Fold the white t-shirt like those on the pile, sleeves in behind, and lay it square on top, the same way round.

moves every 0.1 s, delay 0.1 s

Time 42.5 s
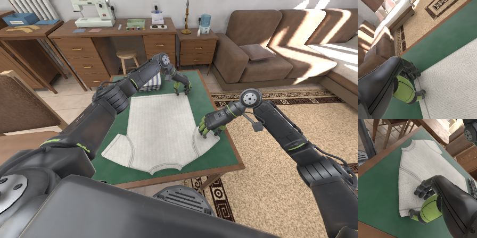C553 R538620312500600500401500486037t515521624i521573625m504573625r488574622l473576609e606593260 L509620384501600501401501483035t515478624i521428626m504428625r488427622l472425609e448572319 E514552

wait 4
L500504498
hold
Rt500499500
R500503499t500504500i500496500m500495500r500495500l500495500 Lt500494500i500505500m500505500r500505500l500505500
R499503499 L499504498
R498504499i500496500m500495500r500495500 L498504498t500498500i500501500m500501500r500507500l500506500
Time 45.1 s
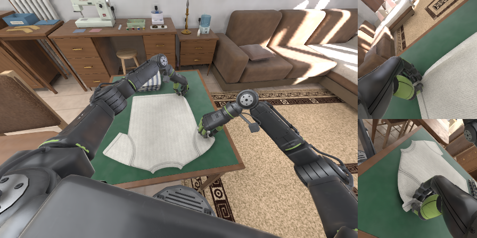C553 R536620312500600500401500486007t516537622i521559624m504560624r488558622l472560609e605594261 L506620384501600501401501483007t516461622i521441624m504438624r488441622l472440609e446573319 E514552

Rt500503500i500498500m500499500r500498500l500498500 Li500502500m500501500r500501500l500501500
Rm500499500 Lt500498500
Rr500499500 Lm500501500r500501500
Ri500498500m500498500r500498500l500498500 Li500502500r500501500l500501500
Rt500502499 Lt500498499m500502500r500501500
R500503499t500503499i500497500m500498500r500498500 L499503498t500497499i500503499r500501500l501502500
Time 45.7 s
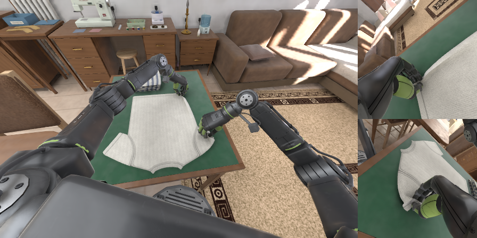C553 R535620312500600500401500486003t516539622i521557624m504557624r488555622l472557609e605594261 L506620384501600501401501483003t516460622i521442624m504440624r488443622l472441609e445573319 E514552

R499503498l501499500 L498503498r500501500
R499503498m500499500r500499500l501499500 L497502498r500501500
R499503499t500504499i500498499m500499500r500499500 L497502498
R499503499m500499500l500499500
Rr500499500
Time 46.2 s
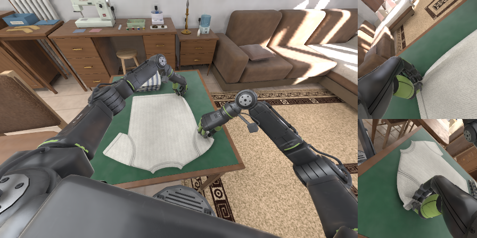C553 R534620312500600500401500486001t516539622i521555624m504555624r488553622l473555609e605594261 L505620384501600501401501483002t516459622i521443624m504441624r488445622l473443609e444573319 E514552

hold
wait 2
R500496499t500506498i500497499m500499500 L499501498t500496499i500504499m500502500
R500490499t501512496i500493498m500497499 L499500498t501490496i499507498m500503499
R498486498t501513495l500499500 L499498498t501488496m500504499r500501500
R496484497500500499500i499492497m500497499r500499500 L499496498i499508498l500501500
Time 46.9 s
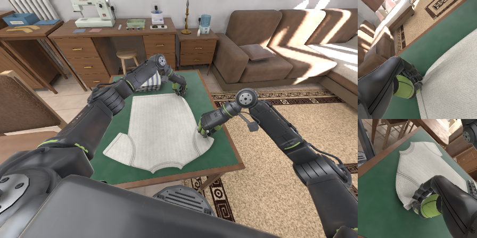C553 R534618312500600500401500486000t516541622i521556624m504554624r488553622l473555609e605593262 L505620384501600501401501483001t516458622i521443624m504442624r488445622l473443609e444573318 E514552

R494482497t502513495i499491497m500497499l500498500 L499495498500501499500t501488495i500508497
R491482497 L499494498t502488495i500509497m500504499r500502500l500502500
R488482497501500499500m500496499r500499500 L498494498500500498500t502487495i500509497
R484482497501500498500i499490497 L497495498501500497500
R481482496t502513495i499490496r500498500l500499500 L495496498501500497500i499510497m500505499
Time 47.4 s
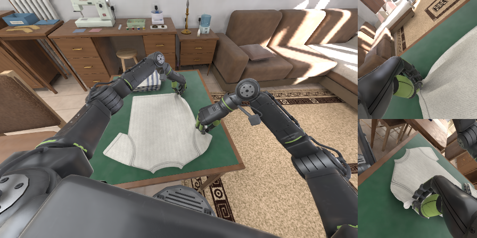C553 R529608311502600500401502486000t515542622i521556625m504554624r488552622l472553609e603589266 L504618383503600500401503484000t516458622i521443625m504443625r488447622l473445609e442573318 E514552

R478483495500500498500i499489496m501496498 L495496498501500497500m500505498r500501500l500501500
R475485495500500498500t502514495 L495496497500500497500t501486494
R473487495501500498500 L494496497500500496500i499511496m501505498r500501500l500501500
R471490495501500497500 L493496497501500496500
R469493494501500497500t502514494m500495498l500499500 L492497497501500496500
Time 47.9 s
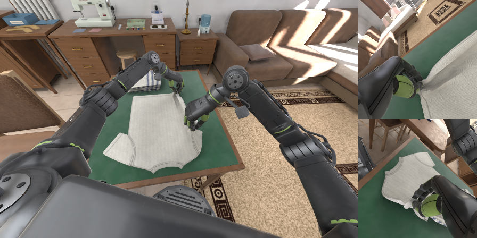C553 R516599310506600501401506486000t515542623i522556625m504553625r488550622l472552609e594584275 L501615383509600501402509484000t516458623i521443625m504444625r488448622l473446609e437574317 E514552

R468497494501500498500r500499500 L492498497501500496500m500505498e483503494
R469502494500500498500 L492499497501500496500l500501500e483503494
R470505495500500498500 L494500497501500495500t502485494r500501500
R471507495501500498500 L494501498501500496500
R474510495501500498500 L494502497500500497500
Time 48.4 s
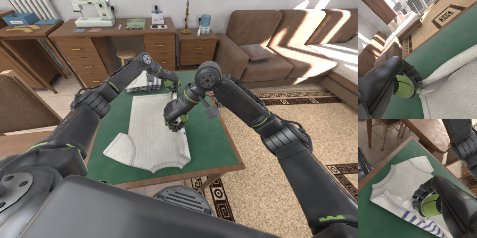C553 R499598308512599501402512486000t515543623i522556625m504553625r488549622l472551609e581581283 L497614382518598503403518484000t516458623i521444625m504444625r488449622l473447609e431576315 E514552

R477512495501500498500e469489510 L495502497500500497500
R480514495501500498500e474484510 L496503498501500497500
R483515495e476484509 L497503498501500497500
R487517496500500499500e479488508 L498504497
R490517498e480488507 L498503498500500499500
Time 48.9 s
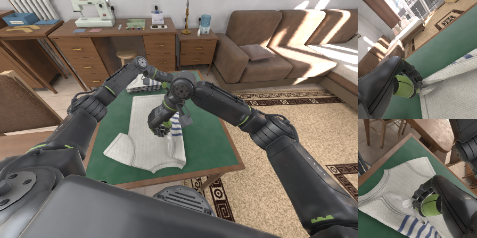C553 R486605306516599502402516486000t515543623i522556625m504553625r488549622l472551609e573577286 L494616382524597504404524485000t516458623i521443625m504444625r488449622l473447609e428579313 E514552

R494518498e482489506 L499504498500500499500
R496517499e484490505 L499503498
R499517498e485491505 L499505497
R500515497e485490505 L500504498
R501509498
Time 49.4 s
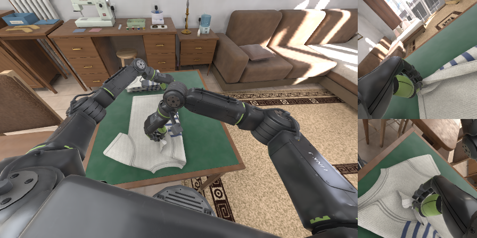C553 R482614306517599502403517486000t515543623i522556625m504553625r488549622l472551609e572572288 L493617382526597504405526485000t516458623i521443625m504444625r488449622l473447609e426580312 E514552

R501503499
R501501498500500500500
hold
hold
R503502499
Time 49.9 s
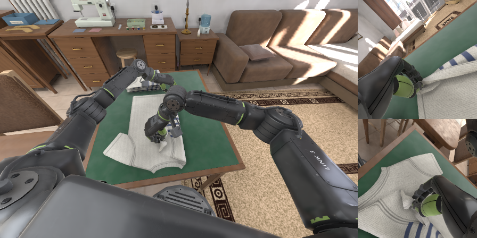C553 R482616305517598502403517486000t515543623i522556625m504553625r488549622l472551609e573571288 L493618382525597504405526485000t516458623i521443625m504444625r488449622l473447609e427580312 E514552

R505503500e487493504
R505504500
R505504500
R505504499
R505504499
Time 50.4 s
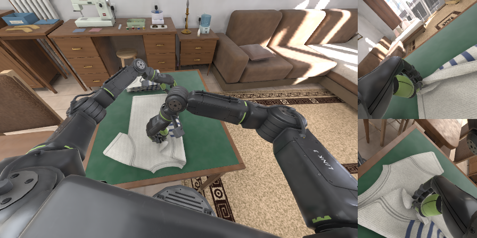C553 R484617306517599502403517486000t515543623i522556625m504553625r488549622l472551609e574569288 L493617382525597504405526485000t516458623i521443625m504444625r488449622l473447609e427580312 E514552

hold
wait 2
Rt502511495i499491496m500497498r500502500l500502500
R499500498t501500499i499500499m500505500r500508500l499506500
R495499498t500486501i499510500m500513500r499521502l499518501
R490499498t500481502i500514500m500513500r500516500l500518500
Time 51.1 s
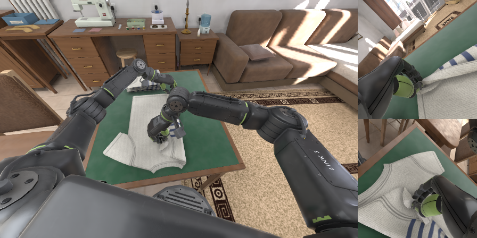C553 R484618306517599502403517486000t515542622i521556625m504554624r488551622l472553609e575570288 L493617382525597504405526485000t516458623i521443625m504444625r488449622l473447609e427580312 E514552

R486498496t500482502i500513500m500512501r500509499
R483496495t500491501i500506500r500505499l501506499
R483494495500500501500
R484492496500500502500r500503500
R489487497500500503500t500501500e476487504
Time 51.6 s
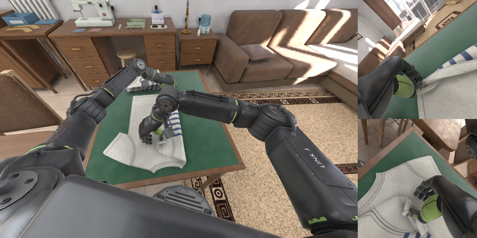C553 R476615305517599502402517486032t515523624i521570625m504570625r487569622l472572609e568569290 L493617382525597504405526485000t516458623i521443625m504444625r488449622l473447609e427580312 E514552

R495481498500500505500e484478505
R505474500499500506500e496472504
R514470503499500506500e503477502
R520478506499501505500e504493500
R523489507e502502500
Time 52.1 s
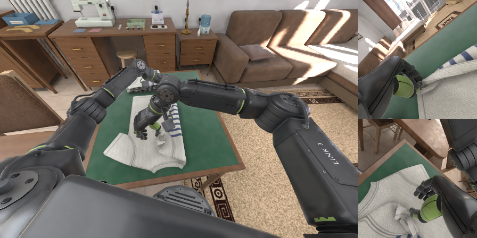C553 R475604305508600502401508486031t515524624i521570625m504570625r487570622l472572609e571560291 L493618382525597504405526485000t516458623i521443625m504444625r488449622l473447609e427580312 E514552

R527493510500502501500
R531492512500502501500
R537491514500502502500
R540492515499502502500
R541491516499502502500
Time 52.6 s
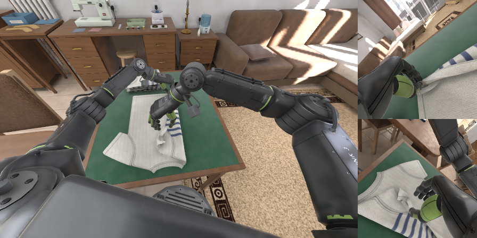C553 R490597311504600501401504489031t515524624i521570625m504570625r487570622l472572609e585560287 L493617382525597504405526485000t516458623i521443625m504444625r488449622l473447609e427580312 E514552

R539491515500502502500
R536491514500502501500
R532491513500502501500e503492499
R528493510499502501500
R523495508500502501500
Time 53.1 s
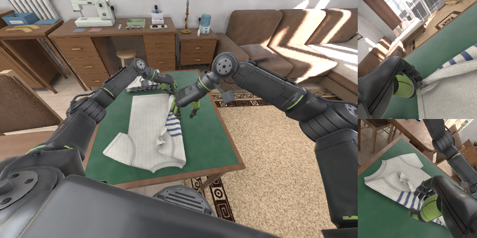C553 R510592319501600500400501493031t515524624i521570625m504570625r487570622l472572609e598560281 L493617382525597504405526485000t516458623i521443625m504444625r488449622l473447609e426580312 E514552

R514499503
hold
hold
R500500499
L500500498
